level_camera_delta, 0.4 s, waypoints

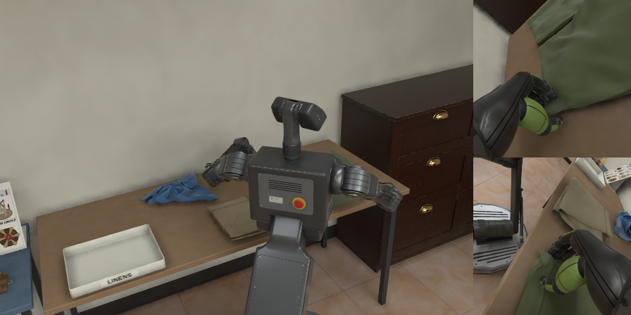R 283 1148 1701, 0 100 0, -92 0 -38, 44, tips 15 17 124, 21 77 125, 4 77 125, -13 77 122, -27 79 109. L 62 1149 2056, 0 100 0, -87 0 -49, 34, tips 15 -22 124, 21 -71 125, 4 -71 125, -12 -71 121, -27 -73 110. Base. Camera 1166, -3 45 89, 100 6 0

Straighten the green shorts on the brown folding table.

R500501500499502501486t500507500i500493500m500493500r500490500l500491500 L499500500500500500485t500492500i500509500m500507500r500507500l500508500 B500500500
